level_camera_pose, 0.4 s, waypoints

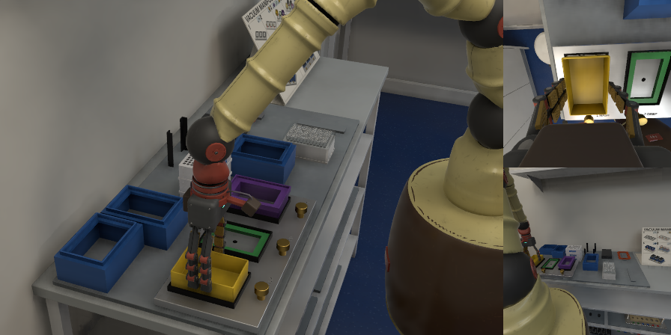R -56 814 931, -1 100 0, 33 0 95, 85. Base. Camera 1752, 2 53 85, 100 -3 0
R486703483499600500533500595085 B500500500

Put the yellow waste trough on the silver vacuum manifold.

R486704483500600500533500594078 B499500500
